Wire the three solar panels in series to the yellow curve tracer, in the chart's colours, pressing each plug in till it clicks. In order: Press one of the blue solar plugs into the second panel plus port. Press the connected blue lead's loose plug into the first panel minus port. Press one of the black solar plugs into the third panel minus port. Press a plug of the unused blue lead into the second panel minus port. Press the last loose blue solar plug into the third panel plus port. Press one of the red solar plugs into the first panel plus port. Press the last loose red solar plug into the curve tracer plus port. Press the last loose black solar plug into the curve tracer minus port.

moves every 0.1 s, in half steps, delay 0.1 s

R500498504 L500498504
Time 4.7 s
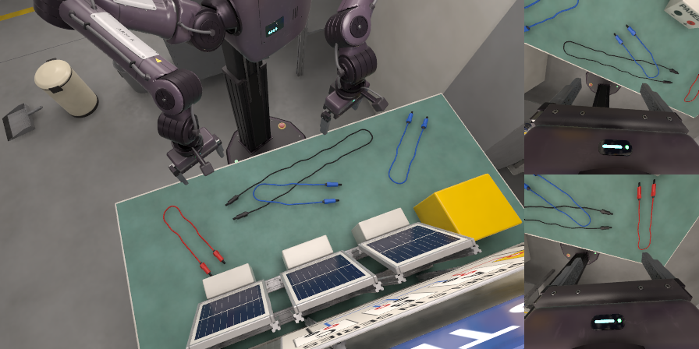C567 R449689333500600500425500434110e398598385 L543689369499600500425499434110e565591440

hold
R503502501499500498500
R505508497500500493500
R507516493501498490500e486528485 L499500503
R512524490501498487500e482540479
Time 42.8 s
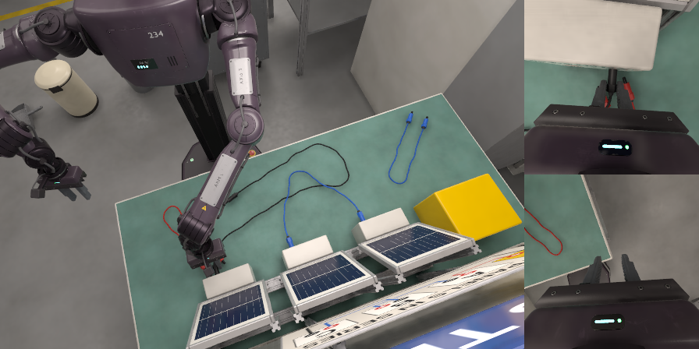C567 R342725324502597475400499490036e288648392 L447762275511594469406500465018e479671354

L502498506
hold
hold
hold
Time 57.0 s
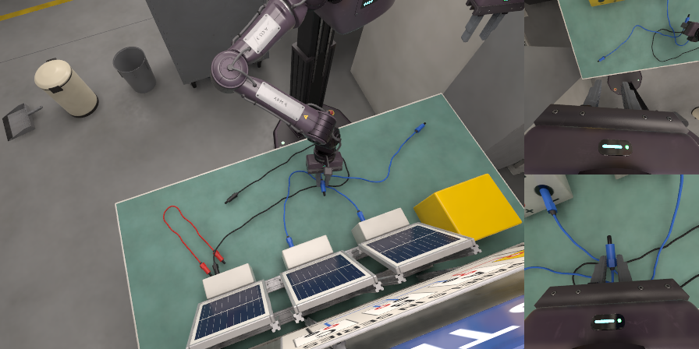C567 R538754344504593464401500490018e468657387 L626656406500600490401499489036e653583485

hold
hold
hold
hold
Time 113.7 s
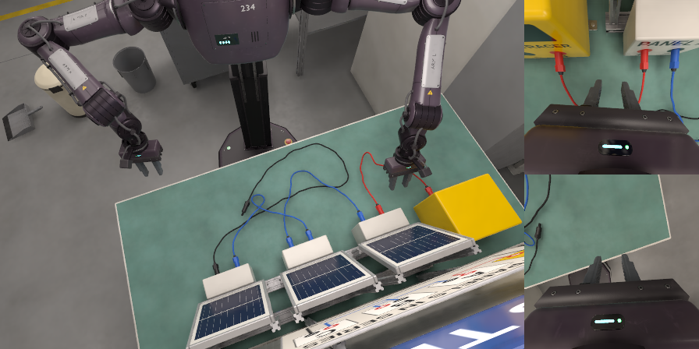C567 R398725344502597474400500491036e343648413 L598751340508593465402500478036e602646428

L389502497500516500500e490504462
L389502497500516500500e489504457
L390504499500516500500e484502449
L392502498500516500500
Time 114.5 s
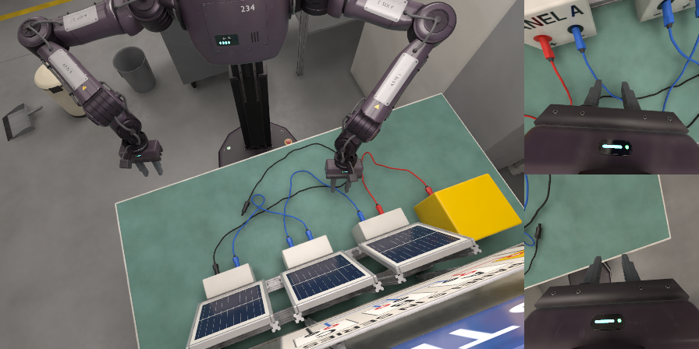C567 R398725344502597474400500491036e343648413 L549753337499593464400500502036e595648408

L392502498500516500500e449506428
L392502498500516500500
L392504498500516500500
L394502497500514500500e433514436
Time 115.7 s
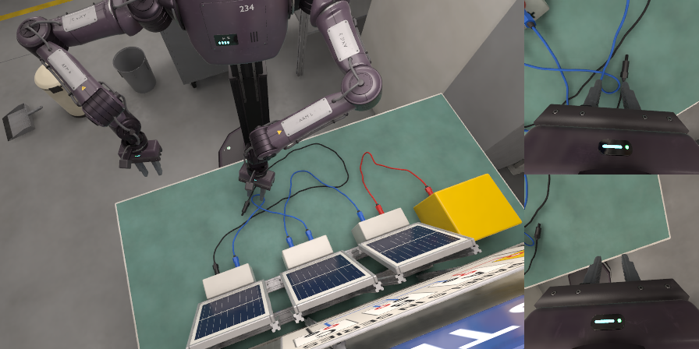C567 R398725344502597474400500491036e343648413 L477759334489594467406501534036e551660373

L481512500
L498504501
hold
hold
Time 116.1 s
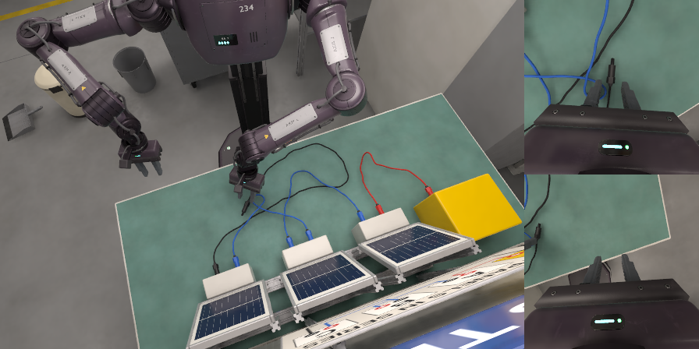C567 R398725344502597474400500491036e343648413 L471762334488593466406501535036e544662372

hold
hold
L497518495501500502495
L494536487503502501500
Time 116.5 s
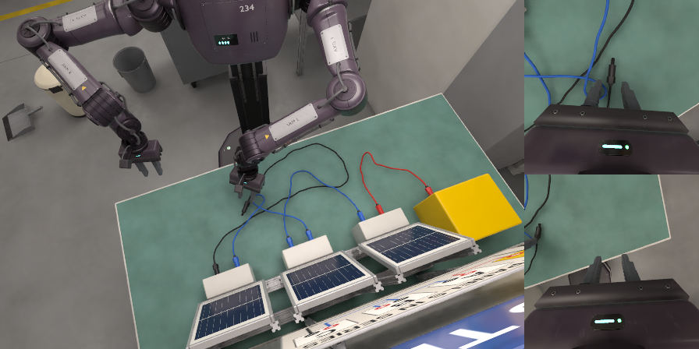C567 R398725344502597474400500491036e343648413 L471762334488593466406501535036e544662372

L496538486
L495532489501502502505
L497522495
L500510496
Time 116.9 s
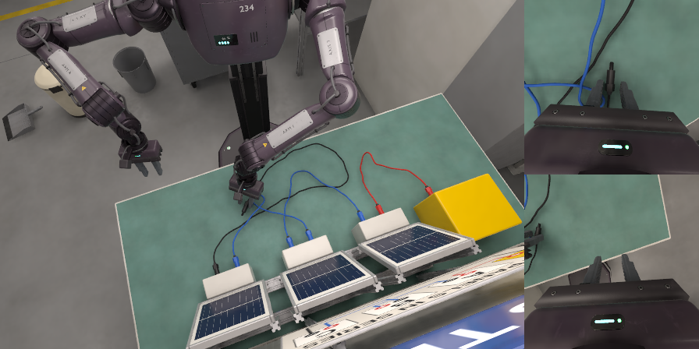C567 R398725344502597474400500491036e343648413 L469771331487594468407499536031e540667372

L500504500
hold
hold
L501498502500500500469
hold
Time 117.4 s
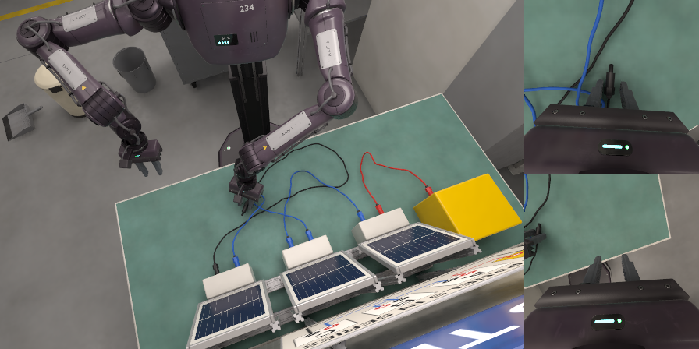C567 R398725344502597474400500491036e343648413 L469772330487594468407499536031e539668372

hold
L504498502
hold
hold
hold
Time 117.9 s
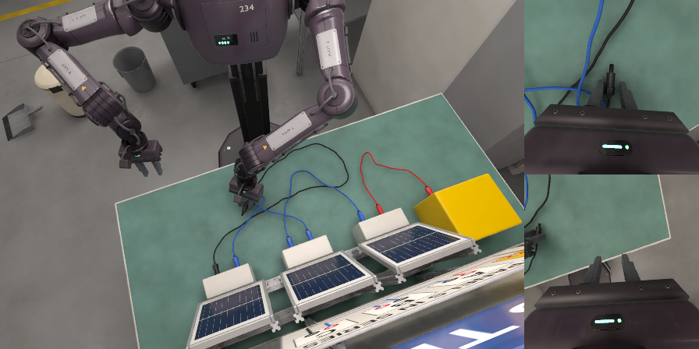C567 R398725344502597474400500491036e343648413 L469772330487594468407499536021e539668372

hold
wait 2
L508474505
L518448505500498500500e522468493
L539428508500494500500e543458496
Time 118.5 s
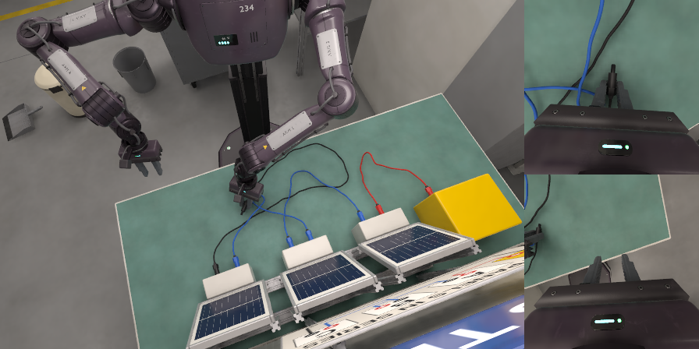C567 R398725344502597474400500491036e343648413 L469770330487594468407499536018e541667372

L558424513500492500500e562456503
L581440515500488500500e572460513
L597460518500486500500
L607478519500486500500
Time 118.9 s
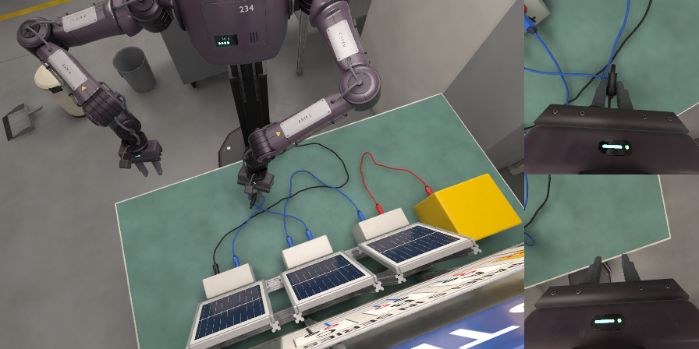C567 R398725344502597474400500491036e343648413 L481755332489594467405499530018e554657373

L607490519500486500500
L608498521500484500500e572484546
L607498522500484500500e570480550
L607496522500486500500e568484558
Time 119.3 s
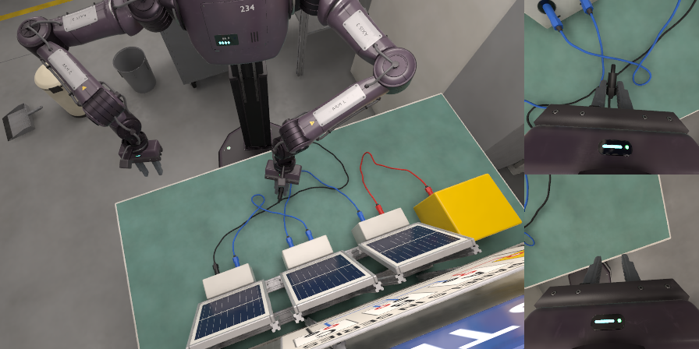C567 R398725344502597474400500491036e343648413 L505753336492594466402499519018e573653383

L607496522500486500500e565488565
L608496521500484500500e559490569
L608494521500484500500e554488573
L608496521500486500500e546484572
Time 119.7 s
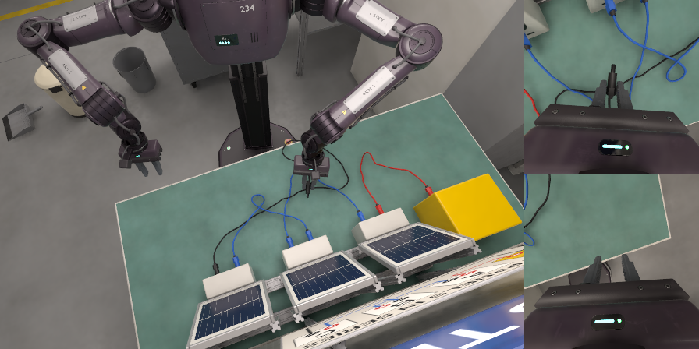C567 R398725344502597474400500491036e343648413 L528752341496594466400499508018e588650398

L607496522500486500500
L607496522500484500500
L607498522499484498500
L607500522499486498500
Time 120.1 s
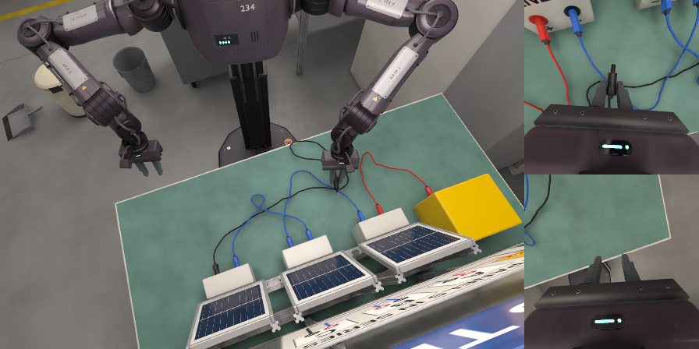C567 R398725344502597474400500491036e343648413 L552751346500594465400499496018e598647416

L607500522500486500500
L607502522500486500500
L607504522500488500500
L607506522500488500500
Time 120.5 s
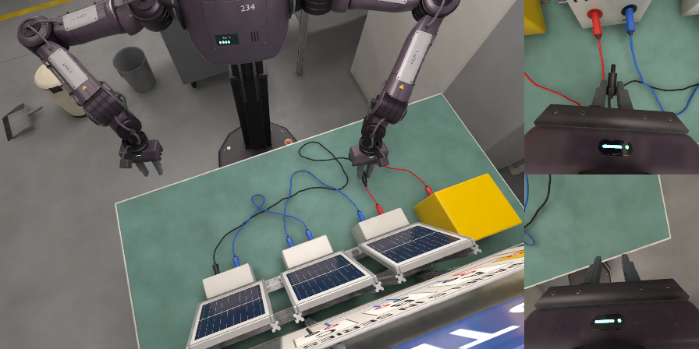C567 R398725344502597474400500491036e343648413 L576751350504594465401499485018e602647432

L606508520500488500500
L604510521499490498500
L604512521499490498500
L604514521500490500500
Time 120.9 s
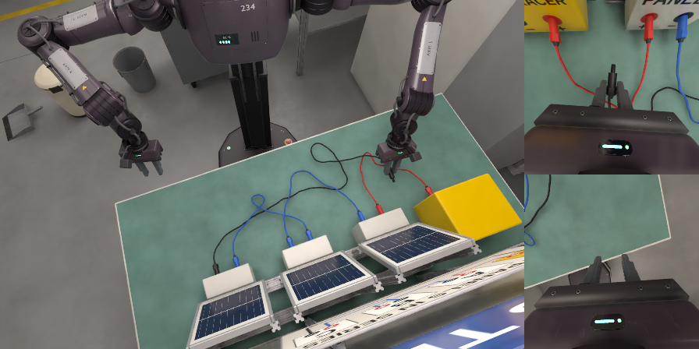C567 R398725344502597474400500491036e343648413 L597753354507594466403499478018e603646441

L603514520500492500500
L604514514499492498500
L602514508499490498500
L599518491500492500500e498508444
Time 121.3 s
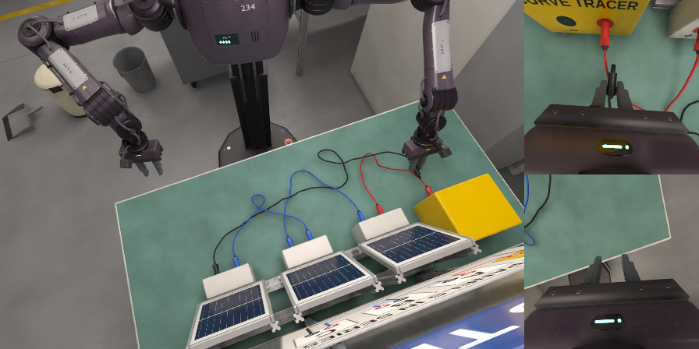C567 R399725344502597474400500491036e343648413 L624757359509594466405499470018e603646441

L591520475500494500500
L569512463
L542512469
L519504481
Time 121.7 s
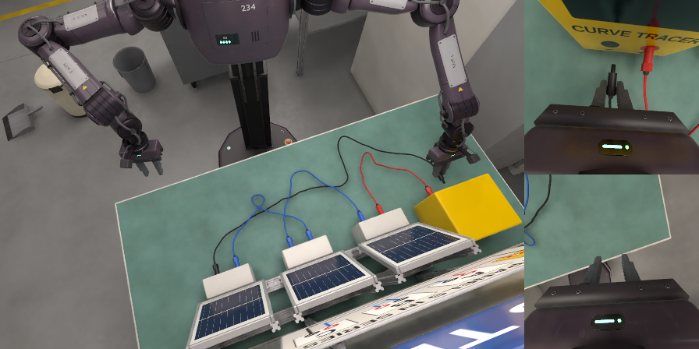C567 R399725344502597474400500491036e344648412 L643762354510594467406498466018e601650428

L502498496
hold
L498496504
hold
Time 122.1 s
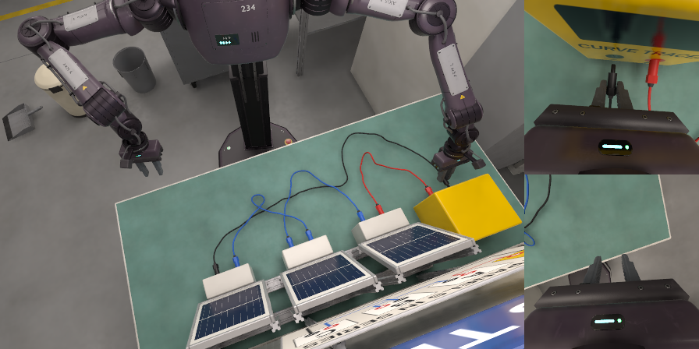C567 R399725344502597474400500491036e343648413 L646762351511594467406499466018e600651424

hold
hold
hold
L497496502
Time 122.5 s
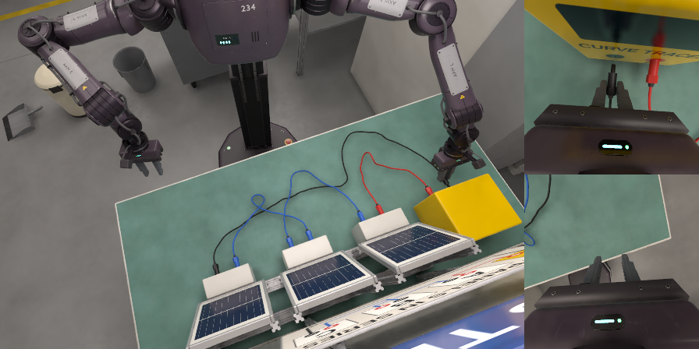C567 R399725344502597474400500491036e343648413 L646762351511594467406499466018e600651424

L495496503
hold
hold
hold
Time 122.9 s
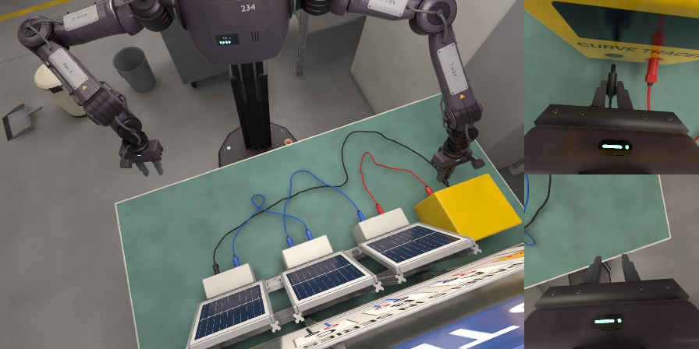C567 R399725344502597474400500491036e343648413 L646762351511594467406499466018e600651424

L497498499
L498496497
L500494493499500498500
L502494492
L502494492
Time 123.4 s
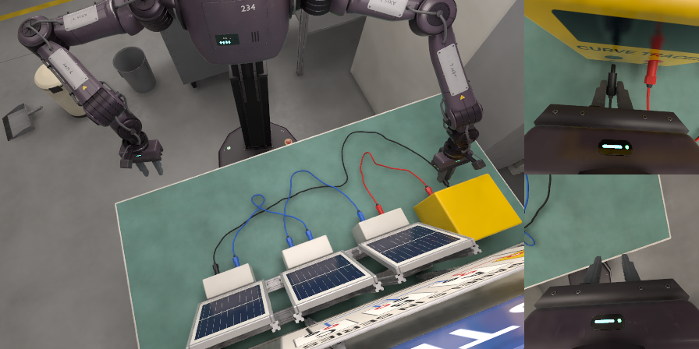C567 R399725344502597474400500491036e343648413 L646762350511594466406499466018e600651423

L501496490
L501496490
L502498492
L502498492
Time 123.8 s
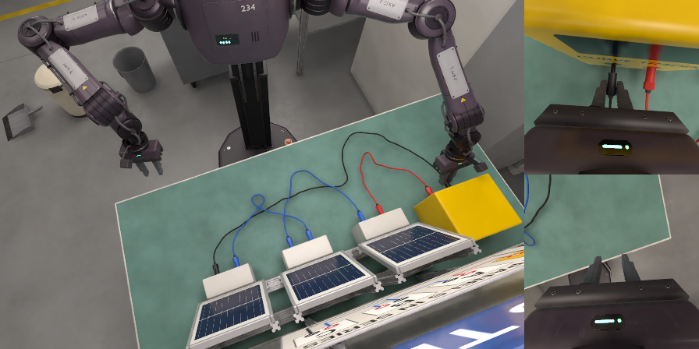C567 R399725344502597474400500491036e343648413 L647762348512593466406499466018e599652421

L500496488
L500496488
L502496485
L502496485
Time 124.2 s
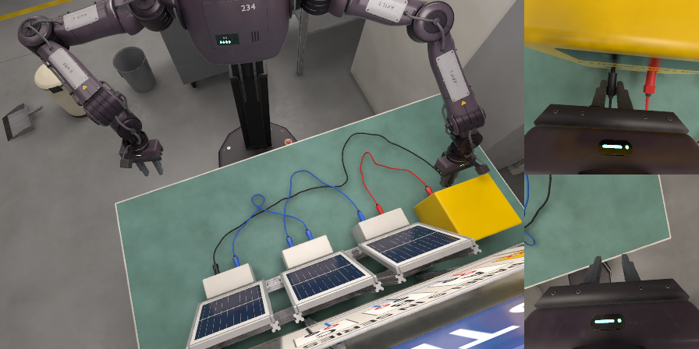C567 R399725345502597474400500491036e343648413 L648762346511594467406499465018e598653418

L502496485
L504496481
L505496478
L505496475
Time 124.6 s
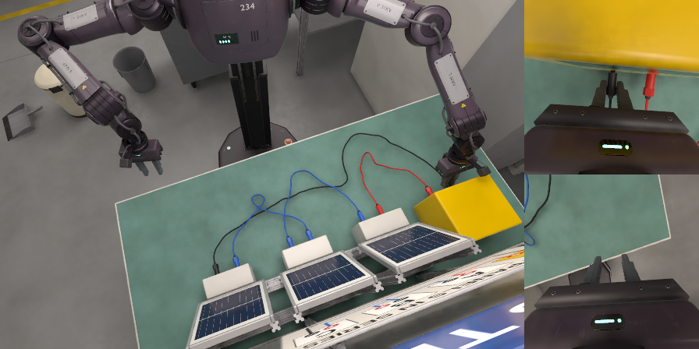C567 R398725345502597474400500491036e344648412 L648762345511594468406499466018e597654416

L505496475
L500500500500500500500
hold
hold
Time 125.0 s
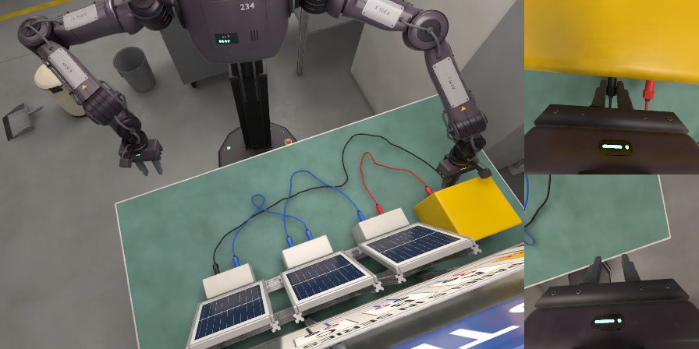C567 R398725345502597474400500491036e344648412 L648762344511594469406499465018e596655414

hold
hold
hold
L498498501500500500500
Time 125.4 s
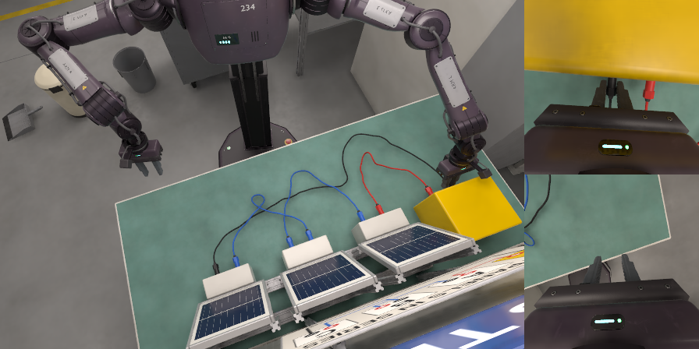C567 R398725344502597474400500491036e344648413 L648762344511595469406499465018e597655414

hold
hold
hold
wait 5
L499498503500500500518
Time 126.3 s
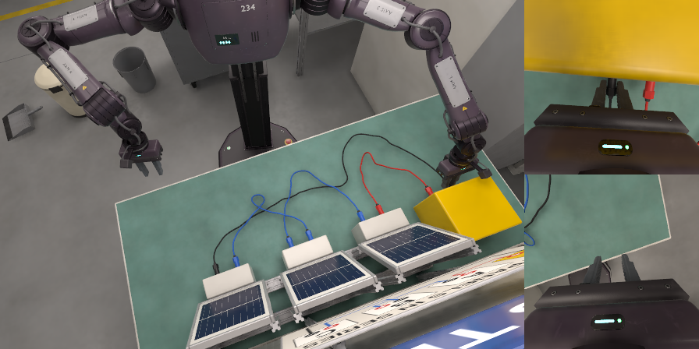C567 R399725344502597474400500491036e343648413 L648762344510595469406499465018e597655415

hold
L500498500497500499500
hold
hold
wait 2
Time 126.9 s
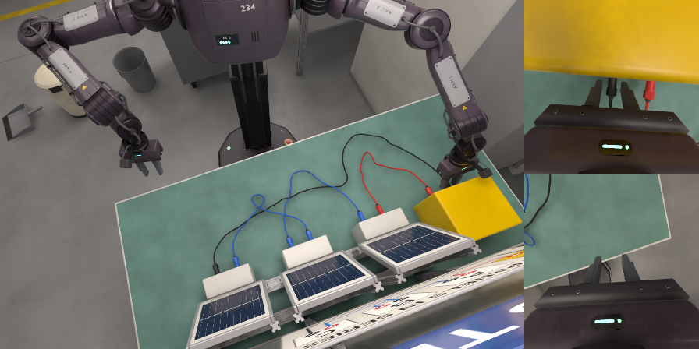C567 R398725344502597474400500491036e343648413 L649762344510594468406499466034e597655415

hold
hold
L498496504
L496492505
L495482508
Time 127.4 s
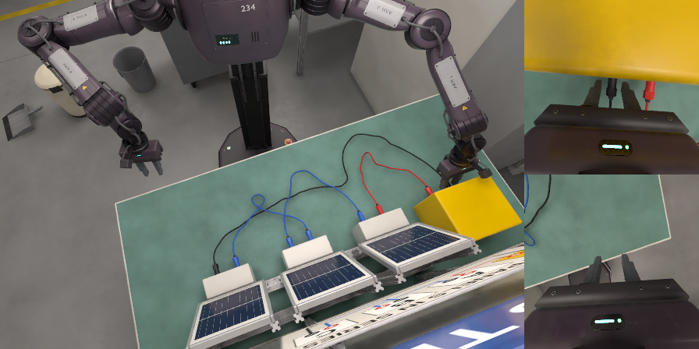C567 R399725344502597474400500491036e343648413 L648762344510594468406499466036e597655415

L494466513
L486446526
L476432537
L468432542
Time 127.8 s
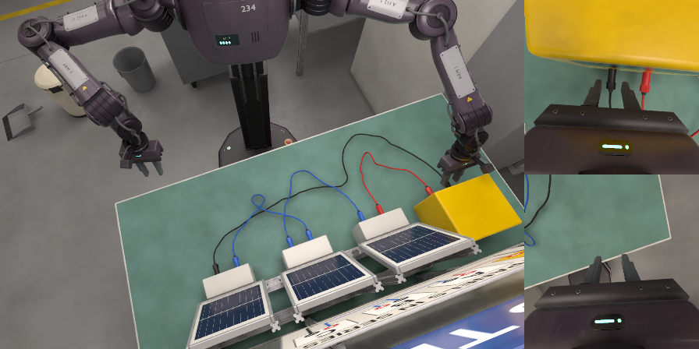C567 R399725344502597474400500491036e343648413 L647755347511594468406499465036e600649422

L460438545
L456444547
L458448546
L467460538
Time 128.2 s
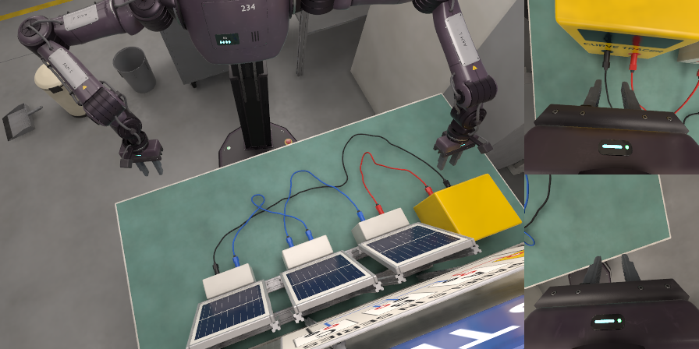C567 R399725345502597474400500491036e343648413 L639742357511594468406499465036e603645442

L477474527
L487488513
L495494503
hold
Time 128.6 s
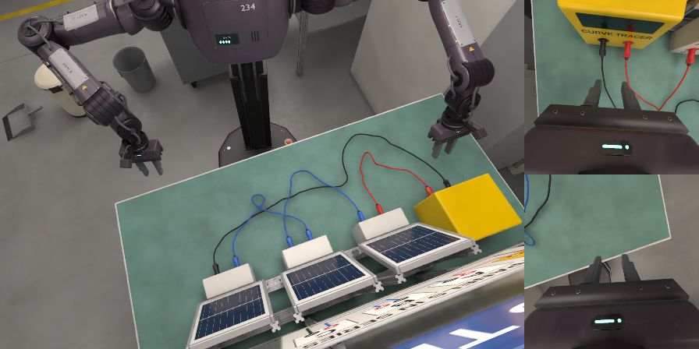C567 R398725345502597474400500491036e343648412 L634736362511594468406499466036e603645451

hold
L499498503
hold
hold
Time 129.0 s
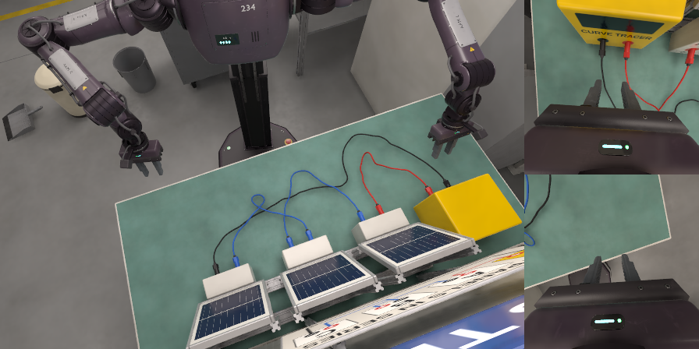C567 R399725344502597474400500491036e343648412 L634735362510594468406499466036e603645451

hold
L497500499
hold
L498498501
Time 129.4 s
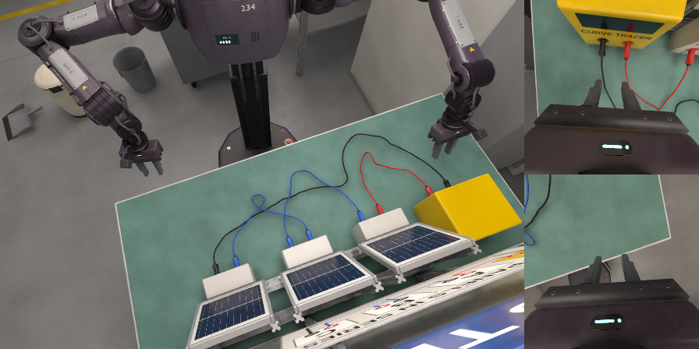C567 R399725344502597474400500491036e343648412 L634736362510594468406499466036e603645451

hold
hold
hold
hold
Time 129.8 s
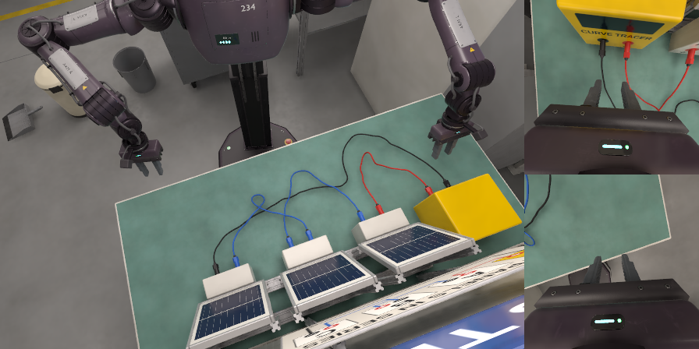C567 R399725344502597474400500491036e343648412 L634736362510594468406499465036e603645451

hold
hold
hold
hold
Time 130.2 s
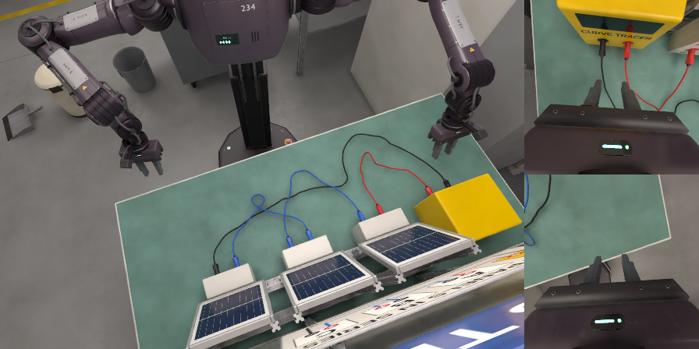C567 R399725344502597474400500491036e343648412 L634736362510594468406499465036e603645451

done
